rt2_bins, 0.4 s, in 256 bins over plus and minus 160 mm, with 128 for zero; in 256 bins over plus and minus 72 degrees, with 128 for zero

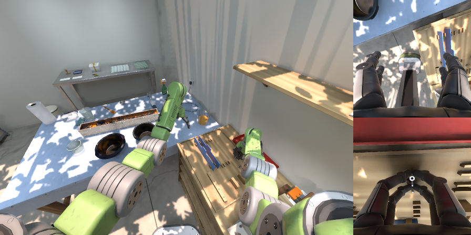R 540 -494 30, 0 0 -100, -94 -33 0, 0, tips 19 -7 146, 18 8 146, -18 7 146, -18 -7 146. L 636 -38 291, 0 0 -100, 0 -100 0, 126, tips 18 74 147, 18 -74 147, -18 -74 147, -18 74 147. Base. Camera 118 -7 847, 73 -4 -69, -6 -100 0

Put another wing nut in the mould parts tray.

0 128 128 128 128 128 128 247 128 123 130 128 134 130 128 133 130 128 123 130 128 128 128 128 128 128 0 128 128 128 128 128 128 128 128 128 128 128 128 128 128 128
